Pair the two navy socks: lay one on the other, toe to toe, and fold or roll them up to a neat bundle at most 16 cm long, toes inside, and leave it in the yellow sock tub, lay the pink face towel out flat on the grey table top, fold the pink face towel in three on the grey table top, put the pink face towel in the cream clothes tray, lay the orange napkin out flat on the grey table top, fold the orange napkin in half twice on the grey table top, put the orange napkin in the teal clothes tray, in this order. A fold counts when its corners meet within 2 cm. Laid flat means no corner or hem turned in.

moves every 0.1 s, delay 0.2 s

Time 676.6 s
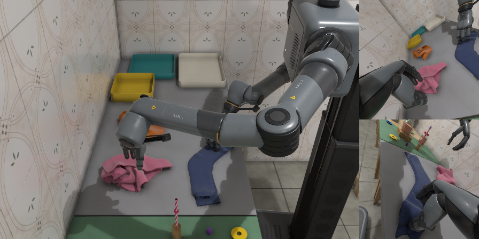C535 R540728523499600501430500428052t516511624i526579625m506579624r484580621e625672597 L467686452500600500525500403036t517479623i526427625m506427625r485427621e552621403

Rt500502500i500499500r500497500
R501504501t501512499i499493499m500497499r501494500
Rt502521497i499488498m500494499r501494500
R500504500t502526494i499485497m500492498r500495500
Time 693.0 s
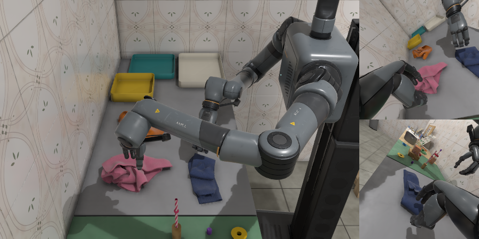C535 R524716505496600495459493409041t517518624i526575625m506576624r485574621e583690603 L467686452500600500525500403036t517479623i526427625m506427625r485427621e553635400

R498513496498503501500t501510498i500494499m500497499
R499513497499502501500t500499500i500499500m500500501
R500512497t500506499i500496499m500498500
R500508498500501500500t499495501i500503501m500498501
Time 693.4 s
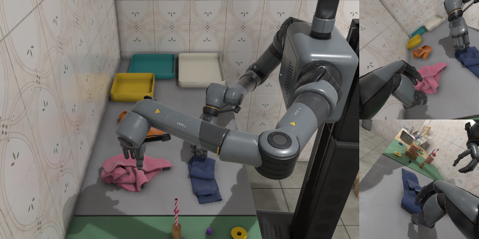C535 R523722503495599491455489411030t517526623i526570624m506574624r485572621e586692602 L467686452500600500525500403036t517479623i526427625m506427625r485427621e553635400

hold
Rt500496501
hold
hold
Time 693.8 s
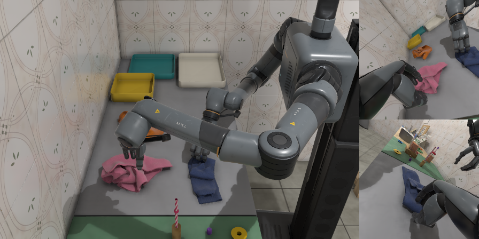C535 R523725502494599490454489412033t516523623i526572625m506572625r485572621e587692601 L467686452500600500525500403036t517479623i526427625m506427625r485427621e553635400

R500501500
R500502500
R500503500
R500503500
R500503500
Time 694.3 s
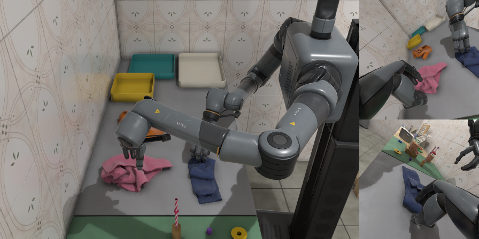C535 R523725502494599491454489412034t517522624i526572625m506572625r485572621e587693601 L467686452500600500525500403036t517479623i526427625m506427625r485427621e553635400

R500503499
R500503499
R500502500
R500502500
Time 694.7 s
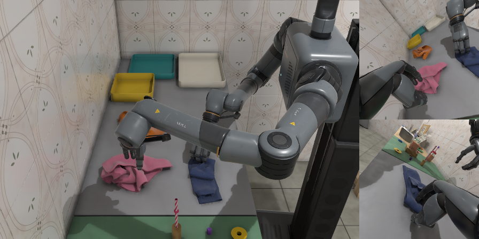C535 R523727502494599490454489412034t517522624i526572625m506572625r485572621e587693600 L467686452500600500525500403036t517479623i526427625m506427625r485427621e553635400

hold
hold
Rm500501500
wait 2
R500502500
Ri500500499
R500502500
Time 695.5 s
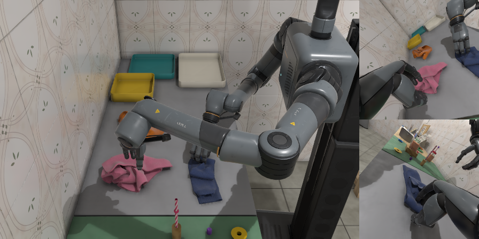C535 R523727502494599490454489412034t517522624i526572625m506572624r485572621e587693601 L467686452500600500525500403036t517479623i526427625m506427625r485427621e553635400

hold
hold
Rt500504500i500499501m500498501r500497500
R499502497t500506500i500497501m500496500r500495500
R497502494m500495500
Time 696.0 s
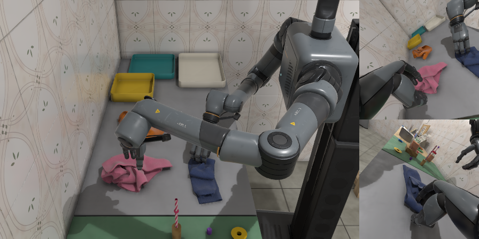C535 R523727502494599490454489412033t517522624i526572624m506571624r485572621e587693601 L467686452500600500525500403036t517479623i526427625m506427625r485427621e553635400

R496502493t500505500i500495500m500495500r500495500
R497502493t500504500i500496500m500496501r500495500
R498502496t500505500i500496500m500496501r500495500
R499502498t500505500i500497501m500496501r500495500
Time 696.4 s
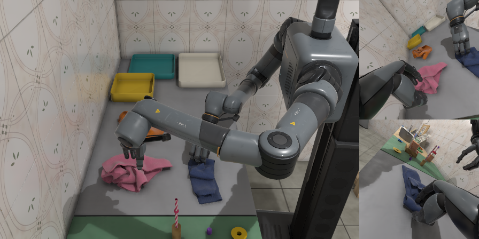C535 R521727499494599490454489412019t517529624i525565624m506564624r486565621e586693598 L467686452500600500525500403036t517479623i526427625m506427625r485427621e553635400

Rt500505500i500497501m500496501r500495500
Rt500505499i500496500m500495500r500495500
Rt500506500i499495500m500495500r500495500
Ri499494500m500494500r500495500
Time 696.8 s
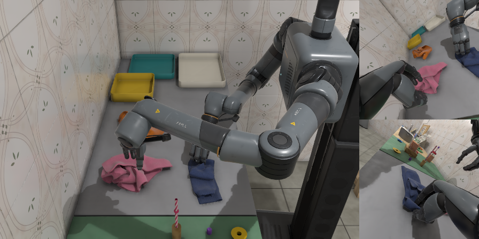C535 R521727499494599490454488412010t517534624i525560625m506559625r486559621e585693598 L467686452500600500525500403036t517479623i526427625m506427625r485427621e553635400

Rt500505500m500494500r500495500
Rt500507499i499493499m500494499r500495500
Rt500508499i499492499m500499499r501494500
Rt500504499i499492499r501494500
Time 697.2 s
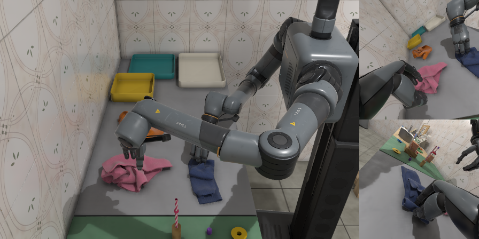C535 R521727498494599490454488412004t516536625i524557626m506555626r487554621e585693598 L467686452500600500525500403036t517479623i526427625m506427625r485427621e553635400

Rt501514496i499492497m500494498r500495499
Rt503525491i499486494m500490497
Rt505536484i499482491m500488495r500497499
Rt505537483i499482491m500488495
